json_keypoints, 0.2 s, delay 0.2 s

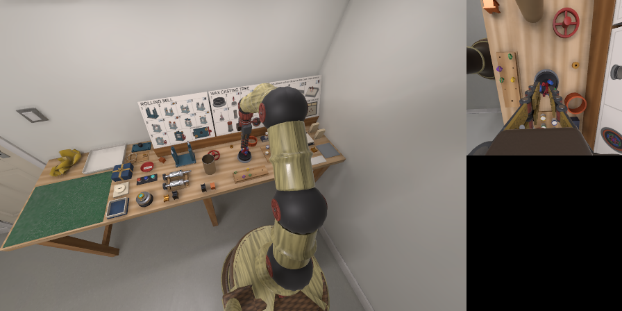R 670 -97 164, 1 0 -100, 100 -2 1, 19. Camera 52 167 890, 59 -19 -79, -30 -95 0
{"arm": {"points": [669.1, -96.7, 283.8, 650.0, -96.5, 163.7, 689.5, -97.2, 163.9]}}

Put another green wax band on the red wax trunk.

{"arm": {"points": [602.3, -39.6, 249.4, 582.4, -39.2, 129.4, 621.9, -40.3, 129.4]}}
